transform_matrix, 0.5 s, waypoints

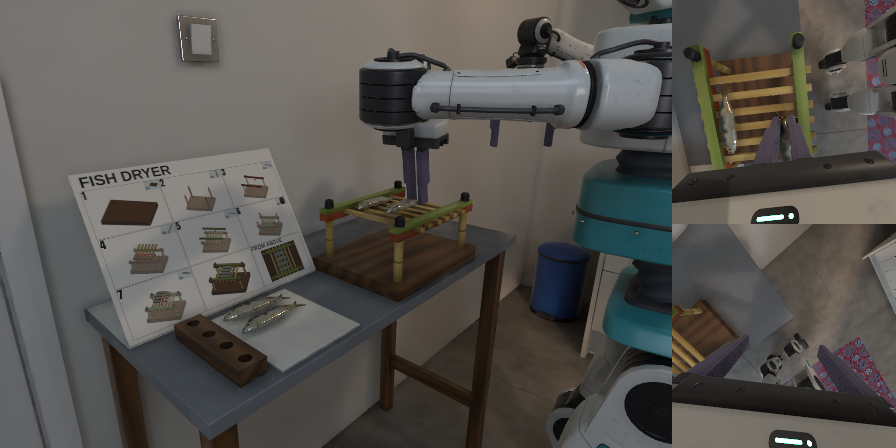R 340 -272 263, 0 0 -100, -77 -64 0, 128. L 441 78 173, -2 -16 -99, -100 5 1, 16. Base. Camera 6 910 412, 59 -74 -31, -78 -62 0
right matrix: 0.642 -0.766 0.000 0.340 -0.766 -0.642 0.002 -0.272 -0.001 -0.001 -1.000 0.263; gripper: 0.128
left matrix: -0.050 -0.999 -0.018 0.441 -0.985 0.052 -0.164 0.078 0.164 0.010 -0.986 0.173; gripper: 0.016
base: 0.000 0.000 0.000

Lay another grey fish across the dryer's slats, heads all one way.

right matrix: 0.642 -0.767 0.001 0.339 -0.767 -0.642 0.002 -0.272 -0.001 -0.003 -1.000 0.263
left matrix: -0.041 -0.999 -0.009 0.433 -0.985 0.042 -0.170 0.024 0.170 0.002 -0.985 0.163; gripper: 0.012
